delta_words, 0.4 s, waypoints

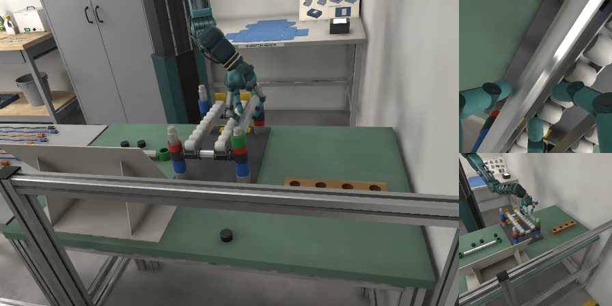R -13 496 994, 0 100 0, -97 0 23, 48, tips 0 -39 152, 25 15 152, -25 14 152. Base. Camera 664, -6 54 84, 99 11 0

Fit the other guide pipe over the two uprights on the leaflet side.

R up 4 open 19t500497500i511507500m488507500 B500500500
